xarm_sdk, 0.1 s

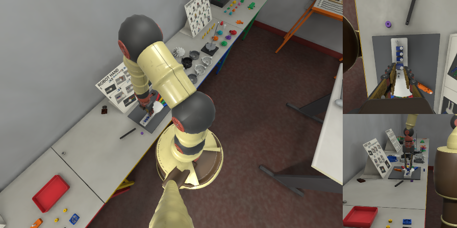R 405 -67 77, 0 0 -100, 100 9 0, 22. Camera 15 145 973, 26 -31 -91, -77 -64 0
arm.set_servo_cartesian([404.5, -67.1, 76.8, -179.9, 0.0, 95.1])
arm.set_gripper_position(141)

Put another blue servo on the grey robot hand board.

arm.set_servo_cartesian([403.2, -67.4, 63.4, -180.1, -0.1, 95.2])
arm.set_gripper_position(1)
